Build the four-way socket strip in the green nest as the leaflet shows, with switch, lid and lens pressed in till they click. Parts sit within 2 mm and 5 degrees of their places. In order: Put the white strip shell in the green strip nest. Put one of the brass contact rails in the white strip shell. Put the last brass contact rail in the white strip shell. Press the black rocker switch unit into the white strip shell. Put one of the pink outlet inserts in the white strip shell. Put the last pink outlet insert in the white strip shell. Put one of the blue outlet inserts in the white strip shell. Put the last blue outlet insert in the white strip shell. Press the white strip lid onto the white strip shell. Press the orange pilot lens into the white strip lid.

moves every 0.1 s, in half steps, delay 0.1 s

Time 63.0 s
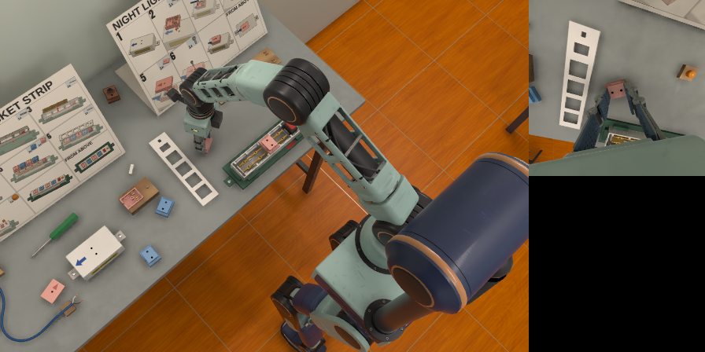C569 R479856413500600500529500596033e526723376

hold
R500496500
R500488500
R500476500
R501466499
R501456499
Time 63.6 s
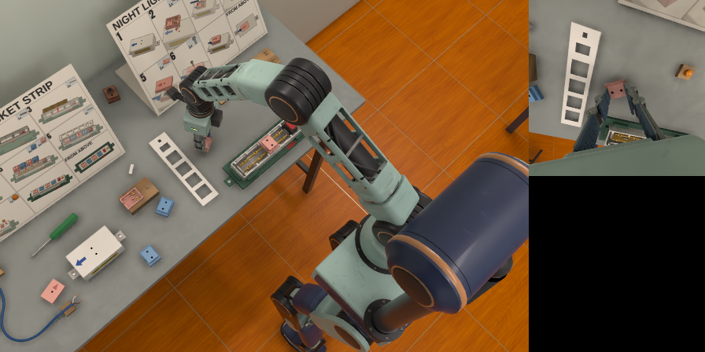C569 R479854413500600500529500596033e527721375

R506450497500498500500
R511456494500488500500
R517470489499478499500
R524484484499472499500
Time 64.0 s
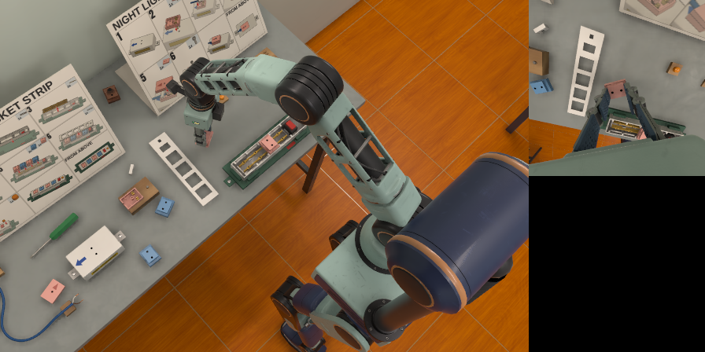C569 R480844413500600500525500597033e531715372

R531492483500468500500
R535498481500466500500
R537500480499464499500
R534500483500464497500
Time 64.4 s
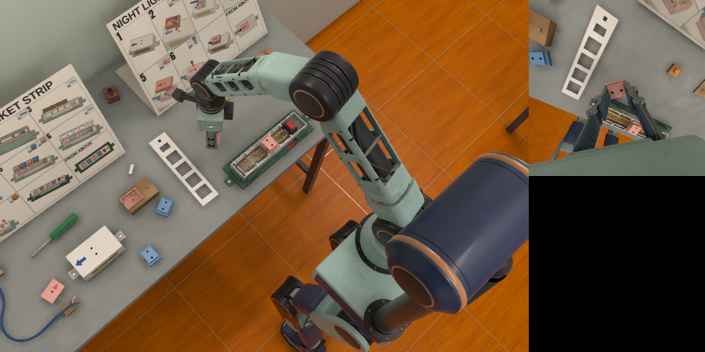C569 R486842409500600500502500600033e536710372

R532498481500466500500
R532498481500466500500
R532500481500466500500
R532500481499464499500
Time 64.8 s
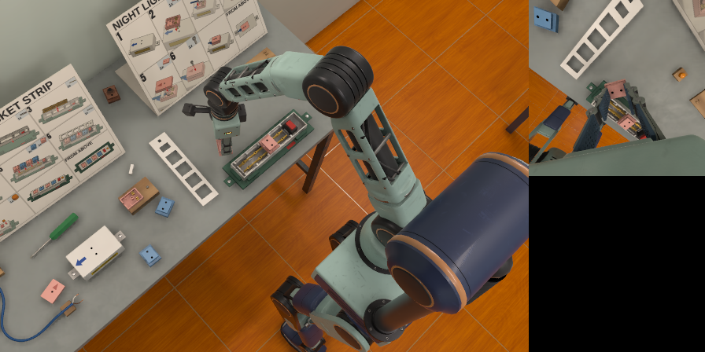C569 R494842405500600500475500597033e542706372

R535500478499464499500
R535498481500466500500
R534498480500466500500
R531500483500468500500
